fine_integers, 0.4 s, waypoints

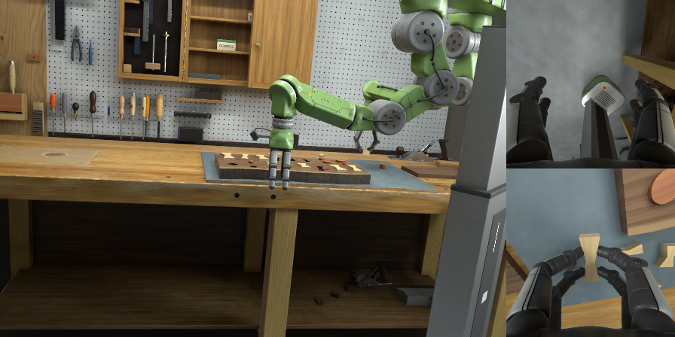R 487 -347 971, 0 -2 -100, 81 58 -1, 14, tips 18 -15 146, 18 15 146, -18 17 146, -18 -16 146. L 311 479 983, -1 0 -100, 65 -76 0, 126, tips 18 74 147, 18 -74 147, -18 -74 147, -18 74 147. Base. Camera -543 1576 1315, 64 -74 -22, -74 -67 8
48728,-34739,97062,14291,27857,-230,1435,1822,-1536,14600,1842,1499,14590,-1842,1702,14623,-1842,-1564,14612,31060,47925,98274,-29414,-10948,87,12610,1842,7400,14658,1842,-7407,14654,-1842,-7408,14654,-1842,7407,14654,0,0,0

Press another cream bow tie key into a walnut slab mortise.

48812,-18218,96949,14003,28024,-150,0,1837,-724,14274,1842,326,14106,-1842,441,14175,-1842,-322,14108,31039,47960,98242,-29440,-10958,77,12610,1842,7402,14656,1842,-7410,14652,-1842,-7410,14652,-1842,7410,14652,5,11,1
